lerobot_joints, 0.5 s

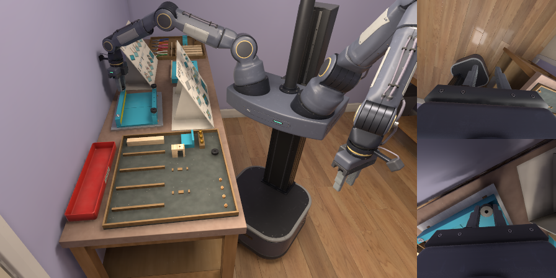R joints 51 54 -21 45 9 65 1, 356 -726 74, 0 0 -100, -91 -42 0, 28. L joints 26 21 3 113 -29 42 -118, 378 370 141, 0 0 -100, 91 -42 0, 39. Torso joints 586. Base. Camera 1025 400 713, -61 -50 -62, -64 77 0
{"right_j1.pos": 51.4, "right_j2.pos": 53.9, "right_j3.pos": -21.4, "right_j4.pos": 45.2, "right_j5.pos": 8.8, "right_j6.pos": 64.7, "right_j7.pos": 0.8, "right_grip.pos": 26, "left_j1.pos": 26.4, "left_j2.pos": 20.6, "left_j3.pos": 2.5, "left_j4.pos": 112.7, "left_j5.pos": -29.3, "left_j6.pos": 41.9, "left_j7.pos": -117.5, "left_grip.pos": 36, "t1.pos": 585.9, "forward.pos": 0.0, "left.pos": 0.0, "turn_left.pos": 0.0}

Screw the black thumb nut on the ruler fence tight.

{"right_j1.pos": 50.8, "right_j2.pos": 54.0, "right_j3.pos": -22.8, "right_j4.pos": 45.4, "right_j5.pos": 10.0, "right_j6.pos": 64.7, "right_j7.pos": 8.4, "right_grip.pos": 39, "left_j1.pos": 26.4, "left_j2.pos": 20.6, "left_j3.pos": 2.5, "left_j4.pos": 112.7, "left_j5.pos": -29.3, "left_j6.pos": 41.8, "left_j7.pos": -117.6, "left_grip.pos": 36, "t1.pos": 586.0, "forward.pos": 0.0, "left.pos": 0.0, "turn_left.pos": 0.0}
